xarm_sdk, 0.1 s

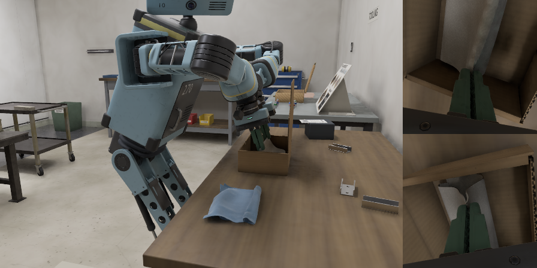R 407 -158 79, 32 -1 -95, -95 1 -32, 2. L 408 7 78, 32 0 -95, -95 2 -32, 2. Base. Camera 550 -1239 378, -30 93 -23, 95 31 -1
right.set_servo_cartesian([406.5, -157.6, 79.1, -161.4, -0.1, -90.8])
right.set_gripper_position(19)
left.set_servo_cartesian([407.6, 6.5, 78.1, -161.5, 0.5, -90.8])
left.set_gripper_position(19)
base.move(0.0, 0.0, 0.0)

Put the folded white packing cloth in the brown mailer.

right.set_servo_cartesian([384.2, -158.2, 58.5, -169.4, -0.1, -90.8])
right.set_gripper_position(24)
left.set_servo_cartesian([387.3, 8.0, 56.5, -169.5, 0.0, -90.8])
left.set_gripper_position(25)
base.move(0.1, -0.1, 0.0)
